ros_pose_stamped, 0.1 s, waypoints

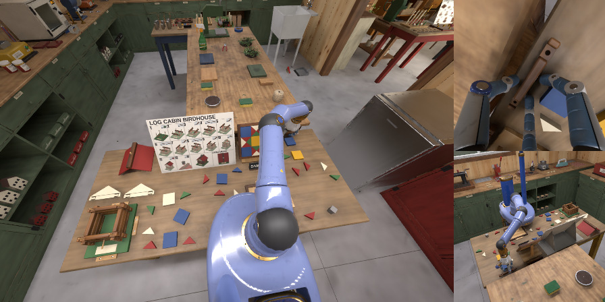R 615 -334 20, 19 1 -98, -98 -2 -19, 41, tips 0 -28 146, 24 14 147, -25 14 147. Base. Head -8 55. Camera 12 141 769, 57 -8 -82, -14 -99 0
pose: {position: {x: 0.6154, y: -0.3337, z: 0.0202}, orientation: {x: -0.712, y: 0.696, z: -0.065, w: 0.069}}
gripper: {position: 0.0407}
thumb: {thumb_x: 0.0000, thumb_y: -0.0283, thumb_z: 0.1464}
index: {index_x: 0.0243, index_y: 0.0141, index_z: 0.1467}
middle: {middle_x: -0.0247, middle_y: 0.0145, middle_z: 0.1469}
base: {forward: 0.0000, left: 0.0000, turn_left: 0.000}
head: {pan: -0.140, tilt: 0.961}

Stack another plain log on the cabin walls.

pose: {position: {x: 0.6153, y: -0.3337, z: 0.0201}, orientation: {x: -0.709, y: 0.699, z: -0.066, w: 0.069}}
gripper: {position: 0.0401}
thumb: {thumb_x: 0.0000, thumb_y: -0.0274, thumb_z: 0.1464}
index: {index_x: 0.0228, index_y: 0.0131, index_z: 0.1468}
middle: {middle_x: -0.0232, middle_y: 0.0135, middle_z: 0.1469}
base: {forward: 0.0003, left: -0.0003, turn_left: 0.000}
head: {pan: -0.154, tilt: 0.949}
